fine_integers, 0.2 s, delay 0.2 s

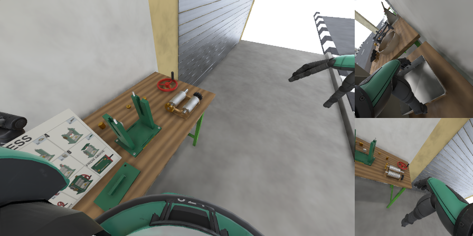R 463 -340 342, 11 21 -97, 71 67 23, 96, tips 15 -12 123, 21 106 124, 4 106 125, -13 107 122, -28 104 102. L 152 688 59, -1 -3 -100, 90 -43 0, 96, tips 16 21 118, 21 -116 117, 4 -116 120, -12 -116 116, -28 -109 99. Base. Head 10 48. Camera 95 14 573, 63 12 -77, 17 -98 -1
46290,-33974,34164,12075,28492,3705,9600,1498,-1199,12308,2106,10566,12423,398,10627,12531,-1251,10670,12162,-2812,10437,10222,15235,68777,5933,26367,16711,-347,9600,1563,2052,11806,2099,-11632,11679,370,-11578,12030,-1246,-11613,11631,-2809,-10901,9912,0,0,0,1743,8392

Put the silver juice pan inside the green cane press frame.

46288,-34015,34143,12077,28494,3713,9600,1493,-1193,12310,2112,10562,12425,393,10624,12532,-1256,10666,12164,-2816,10434,10224,15277,68671,6946,26356,16715,-366,9600,1441,-443,12426,2007,-10582,12133,370,-10447,12260,-1257,-11207,11778,-2811,-10909,9932,4,13,1,1737,8385
